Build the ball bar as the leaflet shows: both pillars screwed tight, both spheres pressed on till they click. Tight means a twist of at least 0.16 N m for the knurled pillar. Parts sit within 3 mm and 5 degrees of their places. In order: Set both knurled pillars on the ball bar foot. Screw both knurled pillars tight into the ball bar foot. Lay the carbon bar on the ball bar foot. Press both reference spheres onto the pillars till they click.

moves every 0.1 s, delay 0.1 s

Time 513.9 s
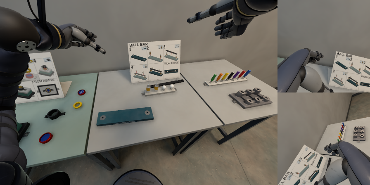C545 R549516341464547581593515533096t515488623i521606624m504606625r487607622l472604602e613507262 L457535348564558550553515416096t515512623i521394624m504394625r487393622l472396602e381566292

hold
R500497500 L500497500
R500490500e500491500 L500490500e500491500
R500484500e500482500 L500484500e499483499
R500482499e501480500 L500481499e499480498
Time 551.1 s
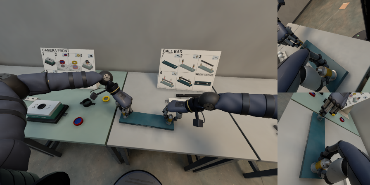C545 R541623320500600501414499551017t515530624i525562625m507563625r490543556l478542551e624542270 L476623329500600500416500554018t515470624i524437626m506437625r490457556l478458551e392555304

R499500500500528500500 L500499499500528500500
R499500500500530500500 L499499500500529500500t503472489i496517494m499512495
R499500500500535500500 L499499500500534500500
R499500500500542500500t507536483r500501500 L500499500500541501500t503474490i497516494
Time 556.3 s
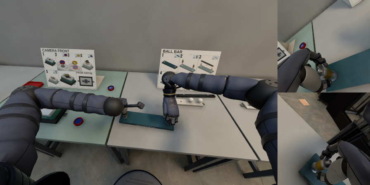C545 R541623320500600500511500401028t515526624i524568625m506568626r490540566l478539559e593554299 L476623329500600500508500400028t515475624i524433626m507433625r490460566l479461560e397569306

Rt500504500i500496500m500495500 Lt500495500i500507499m500505500
Rt500504500i500495500m500495500 Lt500501500i500502500m500505500
Rt499500500i500499500m500499499 Li500501500m500502500
Rt501515495i499493497m500492496r500500499l501501499 Lt501483495i499508497m499506497r500500498l500500499
Rt503529488i498486495m499486493r500500497l501500497 Lt503470490i498514495m499512494r500500497l500500497
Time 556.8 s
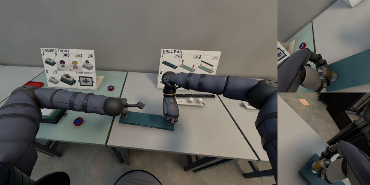C545 R541623320500600500511500401022t515528625i524565626m506565626r490540566l478539559e593554299 L476623329500600500508500400022t515474625i524437626m507437626r490460566l479461560e397569306

R500500500500504500500t504537483i497482493m499481491l501500497 L500500499500505500500t503471490i498514495m499512494l501500497
R500500499500523500500t504535484r500500497l501500497e512500493 L500500500500523500500m500512494r500500497
R500500499500541500500i497481493m499481491r500500497l501501498 L500500500500541500500i497514495r500500497l501499497
R500500499500549500500t505535483l500500498e532501480 L500500499500549500500t503471489i497515495m499513495
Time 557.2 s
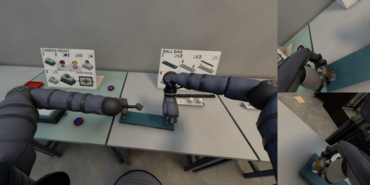C545 R541624320500600500497500400017t515531624i524564625m507564625r490540563l479539556e595554298 L476624328500600499493499400018t515471624i524438625m506438625r490460563l479461557e393568304

R500499499500549501500r500500497l500500498 L500500499500549500500t503467486i497517493m499515493r500500497l500500498
R500499499500545501500e531499475 L500500499500545499500t504464484i497519492m499517492r500499497l500500498e481477484
R500500499500540501500r500501497l500501498 L500500499500542499500t504463483i496520492l500500498
R499499499500537501500 L500500499500538499500m499518491r500499498l500499498
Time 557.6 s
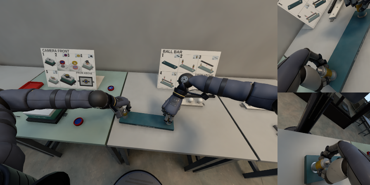C545 R541624320500600500432500427017t515531624i525563625m506563625r490540560l479539554e609554289 L476624328499600500430499429018t515471624i525438625m506438625r490460559l479460554e382560294

R499499499501534500500e515501486 L499500499500534499500r500499498e505472505
R499499499501532500500m499482492r500501498l500501499e517491480 L499500500500531500500e504476506
R499499499501532501500 L499500500500532500500e509491509
R499499499500534501500 L499500500500535500500r499499499l500499499
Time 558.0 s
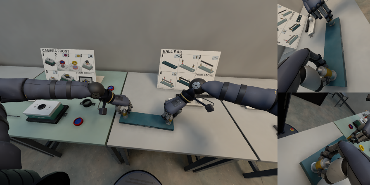C545 R541623320500600500404500472017t515531624i525563625m505562625r490541557l478541552e618552279 L476623328500600500403500474018t515471624i522438625m506438625r490458557l479459552e382550295

R499500500500536500500t506536483m501484492r500502499l500501499 L500500500500537500500
R499500500500533500500e505480489 L499500500500534500500
R498500500500528500500 L499500500500529499500
R498500500500525500500 L499500500500526500500e515503513
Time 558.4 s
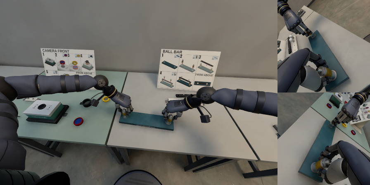C545 R541624320500600500403500523016t515531624i526563625m504561625r490543556l478542551e623545272 L476624329500600500403500525018t516470624i522437625m506438625r490458556l478458551e388554301

R498500499500524500500e499487498 L499499500500525500500
R498500499500525499500e504501496 L500499500500525500500
R498500499500526499500 L500500500500526500500
R498500500500526500500 L499499500500527500500
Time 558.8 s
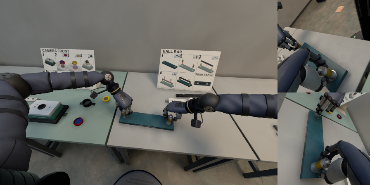C545 R541624320500600500418500557016t515531624i526563625m504561625r490543556l478542551e623541270 L476624328500600500420500560018t516470624i522437625m506438625r490458556l478458551e394555306

R498500500501527500500i495481493r499500500 L499499500500527500500
R498500500501534499500 L499500500501534500500t502464483r500499499
R498500501500543499500e489517519 L499500500501542500500e534499516
R498500501500548500500 L499500500500547501500
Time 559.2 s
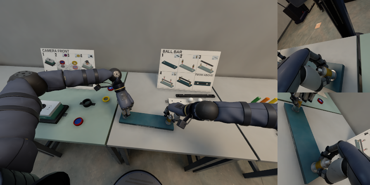C545 R541624320500600500451500587016t515531624i524563625m504562625r490543556l478542551e624549271 L476624329501600500455500589018t516470624i522437625m506438625r490457556l478458551e404557312

R498500501500550500500e471513538 L500499500500549501500t502468486i499518493m499515493e536494514
R499500502500551499500 L500499500500550500500t501473489i499515494m499513494
R499499502500550499500e460513539 L499499500500549500500t501471489i498516494m499514494
R499499502501535499500 L499499500500535500500t503467486i497517493m500516492
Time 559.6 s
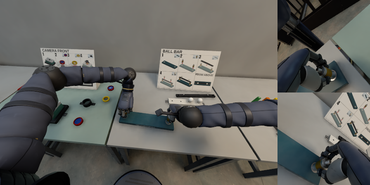C545 R541623319499600500523500597016t515531624i524563625m504561625r490543556l478542551e613555284 L476623328501600500526500596018t514470624i524438625m506438625r490457556l478458551e419555319

R499499502501515498500 L500499500500515501500t504465485i497518493
L500499500t503473490i498514495m500513494
hold
Rt505532486i497482493m501485493 Lt503476492i497512496m499512495
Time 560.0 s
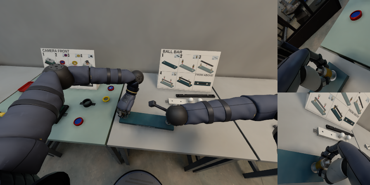C545 R541624320500600501552499585016t515531624i524563625m504562625r490543556l478542551e606558291 L476624329500600499555501583018t514471624i525438625m507438625r490457556l478458551e424555320

R500499502500499500500t502516495i498492497m501493497 L500499500500499500500t501489497i498505498m500505498
R500499502500498500500t500499500i500501500m500501500 L499499500500498500500t500501500i500499500m501500500
R499499502500497499500t500498500i500502500m500502500 L500499500500497499500t500501500i501498500m501498500
R499499502500495499500t500498500i500503500m500503500 L500500500500495499500t500502500i500497500m500497500
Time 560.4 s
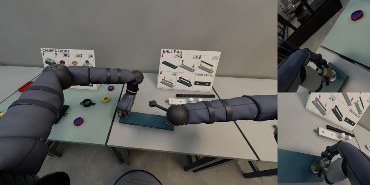C545 R541624320499600500550500586020t514529624i524565625m504563625r490543556l478542551e606557291 L476624328500600500553500585021t513473624i525437625m507436626r490457556l478458551e424555320

R500500501500480499500t500497500i500504500m500503500 L499500500500480500500t500503500i500497500m500497500e490499498
R501500500500460500500t501494500i500505500m500506500r500499502l500499501 L499500500500460500500t501506500i500494500m500494500r500501502l500501501
R501500500500449500500i500503500m501505500r500498506l501498505e537485461 L500500500500448500500t502504500i499495500m500496500r500502506l501502505
R501499499500445500500t501497500m502503500r500500505l500499503 L500500499500446500500t501502500r500501504l500501504
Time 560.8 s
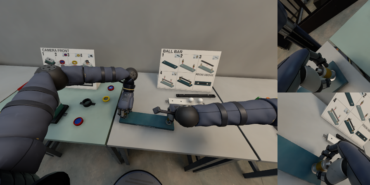C545 R541623320500600500512500599030t515524624i524569625m504568625r490542557l478541551e613555284 L476623328500600500514500599031t514477624i525432625m507431626r490458557l478459552e419555318

R500499499500448500500t501500500m502501500r500499503l501498505 L500500500500450500500r500503504l500501503e463501485
R500500500501454500500t500501500r500500502l501499504e515478477 L499500500500455500500t501499500r500502504l500500502
R501500501501459501500r500500502 L499500500500459499500
R501499501500467501500r500500502 L500500500500466499500l501500502
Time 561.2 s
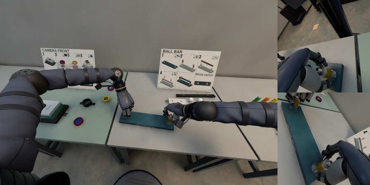C545 R541624320500600500436500577032t515523624i524570625m506570625r490541562l479539558e624544271 L476624329500600500439500579032t515477624i524430625m507430626r490461563l478460556e400556310

R501499501500474500500r500500502l500500502e494475503 L500500500500474499500r500500502
R501499501500477500500r500500502e493481505 L500499500500477499500r500499502l500500502
R501500501500478500500r500500502e499499502 L500500500500477500500l500500502
R500500501500476500500e504518500 L500500499500476500500
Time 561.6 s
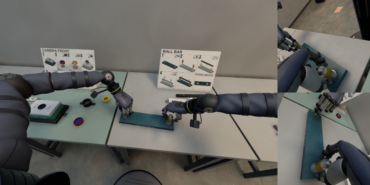C545 R541623320500600500414500552032t515523624i524570625m506570625r490541565l478539560e622537272 L476623329500600500416500554032t515477624i524430625m507430626r490460565l478460558e394556306

R501500500500472500500r500499501 L500500499500473500500
R500500499500469500500 L500500500500470500500
R499500499500467501500 L499500500501469500500e488484488
R499500500500468501500 L499500500501469500500
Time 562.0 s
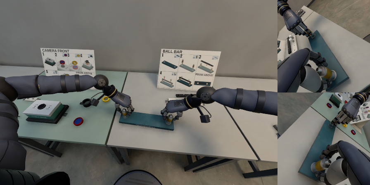C545 R541623320500600500400500505032t515523624i524570625m506570625r490540566l478539560e622548274 L476623329500600500400500508032t515477624i524430625m507430626r490460566l478460559e386551299

R500500500500470500500 L500500500500470500500e494482493
R500500500500471500500 L500500499499471500500
R500500500500471500500 L500500499500471500500e492501493
R500501500500470499500 L500500499500470500500e490520492
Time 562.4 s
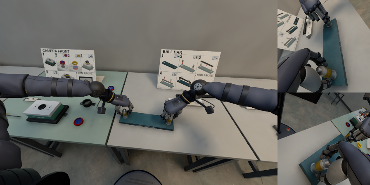C545 R541624320499600500406499466032t515523624i524570625m506570625r490540566l478539560e618552279 L476624328499600500405499470032t515477624i524430625m507430626r490460566l478460559e384546297

R499500500500469499500e489502513 L500500500500468500500e493528494
R499500500500468500500e479501521 L500500501500467500500e498529498
R500501501500462500500 L500500501501462500500e503534502
R500500501500454499500 L500500501501454500500
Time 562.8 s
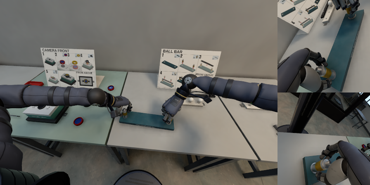C545 R541623320499600500433500426032t515523624i524570625m506570625r490540566l478539560e610554288 L476624328500600499430499429032t515477624i524430625m507430626r490460566l478460559e382556294

R500501500500449499500e465500526 L500500501500448500500
R500500500500447499500 L501499501500446500500
R500500500500458499500e474495515 L502500500501458501500
R500500500500480499500 L501500499501479501500
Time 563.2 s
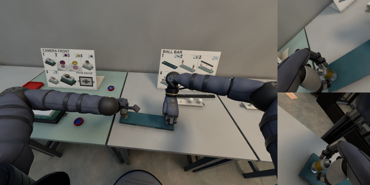C545 R541624320499600500502500400032t515523624i524570625m506570625r490540566l478539560e596554298 L476624328501600500498500400032t515477624i524430625m507430626r490460566l478460559e392567303

hold
hold
R500500500500500500500
hold
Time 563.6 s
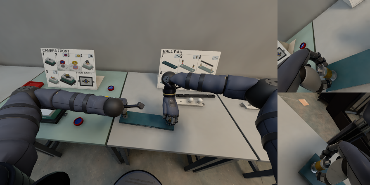C545 R541623320500600500511500401032t515523624i524570625m506570625r490540566l478539560e593553300 L476623329501600501509500400032t515477624i524430625m507430626r490460566l478460559e397569306

hold
Rt500504500i500496500m500496500 Lt500495500i500505500m500506500
hold
Rt500504500i500496500m500496500 Li500505500m500506500
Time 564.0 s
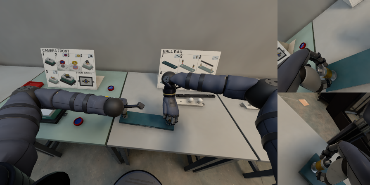C545 R541624320500600500512500401028t515525624i524568625m506568625r490540566l478539560e592553300 L476624329500600500509500400027t515474624i524432625m507433626r490460566l478460559e397569306

Rt500504500i500495500m500495500 Lt500496500i500505500m500506500
Lt500501500i500505500m500506500
Rt500504500i499500500m500501500 Li500503500m500500499
Rt501513497i498494498m500494498r500500499l501500499 Lt501485496i499506498m499507496r500500499l501500499
Rt503526490i498486495m499487494r500500497l501500497 Lt503470489i498512495m499514493r500500497l501500498
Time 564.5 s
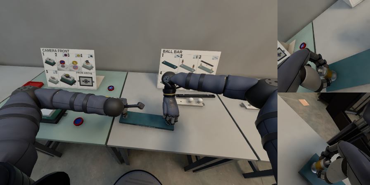C545 R541623320500600500511500401021t515529624i524565626m506565625r490540566l479539560e593553299 L476624329500600500509500400021t515473624i524437626m506437625r490460566l478460559e397569306

Rt504536483i497480492m499481491 Lt504461482i497518493m499519491l501500497
Rr500500497l501500497 Lt503469488i498514495m499515494r500500497
R500500499500511500500i497480493m500481492r500500497l501500497 L500500500500511500500t502474491i498512496m499513495r500500497l501500498
R500500499501531500500e520502488 L500500500499532500500t502474490m499513494r500500497l500500498
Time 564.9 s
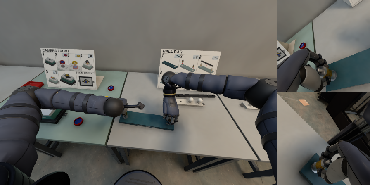C545 R541624320500600500510500400017t516531624i523564625m506563625r490540562l479539556e592553299 L476624328500600500506500400018t515471624i524438625m506438625r490460563l479460556e397569306

R500500499501545500500r500500497l500500498 L500500500499546500500t503471489i498513495m500513494r500500497l500500498
R500500499500550500500t504536483m498481491r500501497l500500498 L500500499500550500500t503468487i497515495m499515493r500500497l500500498
R500500500500548501500e532498476 L500500499500548499500t503465484i497517493m499517491r500499497l500499498e475481478
R500500500500543501500t505536483i496482493r500501498l500501498 L500501499500543499500t503463483i497518493m499518491l500499498e487473489
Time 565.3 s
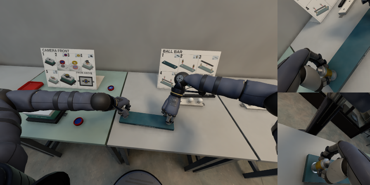C545 R541623320500600500446500416017t514530624i525562625m506563625r490540559l479539553e604555293 L476623328499600499443499418018t516470624i523437625m506438625r490460559l479460554e385564296

R499500500500539500500 L500501499500540499500r500499498l500499498
R499500500500536500500 L499500499500536499500t504464483r500499499
R499500500501533501500m501484492r500501499l500501499 L499500500500532499500
R499500500501531501500 L499500500500531500500
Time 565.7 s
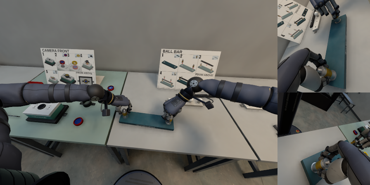C545 R541624320500600500406500465016t515531624i525563625m504562625r490541557l478540552e617553280 L476624328500600500406500467017t516470624i524437625m505438625r490459557l478459551e381555294

R499500500500532500500 L499500500500533500500r499499499l500499499
R499500500500533500500r499501499l500501499e512484483 L500500500500534500500t503467486i497516494m500516493
R499500500500533500500e507476487 L500500500500534500500t503464483i497518492m500518491r500499499e517492517
R499500500500531500500 L500500500500531500500i497518493r500499499
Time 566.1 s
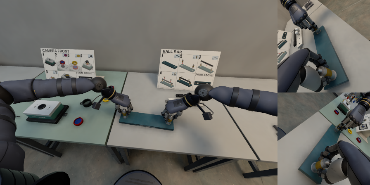C545 R541624320500600500400500508017t515530624i525562625m505562625r490542556l478542551e622550275 L476624329500600500401500510018t516470624i523437625m506438625r490458556l478458551e384556297

R499500500500526500500e499476496 L500500500500527500500
R499500500500524500500 L499500499500524500500
R499500500500523500500e498486499 L499500499500523500500
R498500499500524500500e505508495 L499500499500525500500
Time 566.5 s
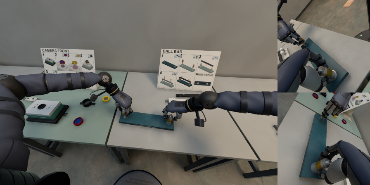C545 R541624320500600500411500546017t514530624i525562625m505562625r489543556l478542551e622539272 L476624329500600500413500548018t516470624i523437625m507438625r490457555l478458550e391555303

R499500500500526499500e509523493 L499500500500527500500
R499500500500528499500 L499500500500528501500
R499500501501530499500t508536483i495481493 L499500500500529501500
R499500501501537499500 L499500500500536500500
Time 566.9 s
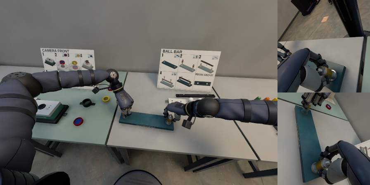C545 R541624320500600500441500581017t513531624i525562625m505562625r489543556l478542551e625548270 L476624329500600500444500583018t516470624i523437625m507438625r490457555l478458550e401557311

R499500501500545499500e488517521 L499500500500544500500e535496517
R499500501500549500500 L499500500500548501500
R499500501501550499500 L499500500501549501500e535495513
R499500502500550499500e463512541 L499500500500550500500
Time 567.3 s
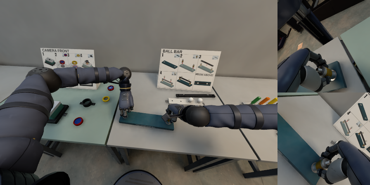C545 R541623320499600500498500600017t515531624i523563626m505562625r489543556l478542551e620553277 L476623328500600500502500600018t516470624i523437625m507438625r490457555l478458550e413556316

R499500502500548499500 L499499500500548500500
R499499501500532498500 L499499500500530501500
L499499500500511501500
hold
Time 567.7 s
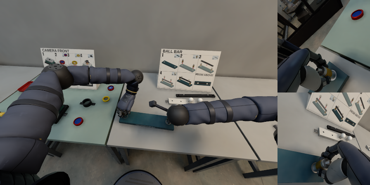C545 R541623319499600501551500586017t515531624i523563626m505562625r489543556l478542551e607559290 L476624328500600499555501584018t515470624i523437625m507438625r490457555l478458550e424555320

R500499501500501499500
hold
hold
R500499501500499499500t504530488i498483494m501487494 L499499500501498500500t501471488i499515494m498515493
